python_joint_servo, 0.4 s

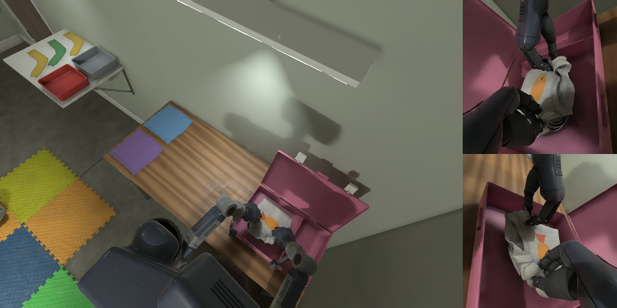R joints 31 -1 -36 108 27 -79 -49, 403 -87 66, 6 -1 -100, 58 81 3, 2, tips 14 48 124, 20 66 125, 3 63 126, -13 58 121, -27 60 109. L joints -67 -1 56 107 25 -76 -43, 402 64 66, 5 0 -100, -59 81 -3, 0, tips 14 -55 120, 21 -68 125, 4 -65 124, -13 -64 121, -27 -66 110. Torso joints 604. Base. Camera 105 31 1161, 42 25 -87, 59 -80 6
right.servo_j([0.541, -0.019, -0.623, 1.881, 0.466, -1.381, -0.861])
right.gripper.move(0.002)
right.move_thumb(0.014, 0.048, 0.124)
right.move_index(0.020, 0.066, 0.125)
right.move_middle(0.003, 0.063, 0.126)
right.move_ring(-0.013, 0.058, 0.121)
right.move_little(-0.027, 0.060, 0.109)
left.servo_j([-1.172, -0.013, 0.985, 1.873, 0.436, -1.334, -0.751])
left.gripper.move(0.000)
left.move_thumb(0.014, -0.055, 0.120)
left.move_index(0.021, -0.068, 0.125)
left.move_middle(0.004, -0.065, 0.124)
left.move_ring(-0.013, -0.064, 0.121)
left.move_little(-0.027, -0.066, 0.110)
torso.move(0.604)
base.move(0.000, 0.000, 0.000)

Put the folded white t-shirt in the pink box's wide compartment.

right.servo_j([0.542, -0.022, -0.621, 1.879, 0.465, -1.379, -0.864])
right.gripper.move(0.000)
right.move_thumb(0.019, 0.080, 0.106)
right.move_index(0.020, 0.048, 0.119)
right.move_middle(0.004, 0.052, 0.121)
left.servo_j([-1.175, -0.021, 0.981, 1.872, 0.438, -1.325, -0.744])
left.move_thumb(0.019, -0.076, 0.106)
left.move_index(0.020, -0.051, 0.119)
left.move_middle(0.004, -0.060, 0.122)
